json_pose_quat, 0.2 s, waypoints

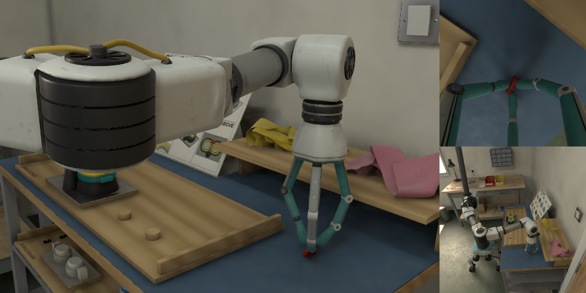R 626 -503 26, 0 0 -100, 10 -100 0, 13, tips 0 -13 200, 11 6 199, -11 7 199. Base. Camera 89 -921 380, 60 75 -28, 78 -63 1
{"arm": {"position": [0.626, -0.503, 0.026], "rotation": [0.001, 0.999, 0.049, -0.001], "gripper": 0.013, "thumb": [0.000, -0.013, 0.200], "index": [0.011, 0.006, 0.199], "middle": [-0.011, 0.007, 0.199]}, "base": [0.000, 0.000, 0.000]}

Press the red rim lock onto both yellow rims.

{"arm": {"position": [0.627, -0.506, 0.026], "rotation": [0.000, 0.999, 0.054, -0.001], "gripper": 0.014, "thumb": [0.000, -0.014, 0.200], "index": [0.011, 0.007, 0.200], "middle": [-0.012, 0.007, 0.200]}}
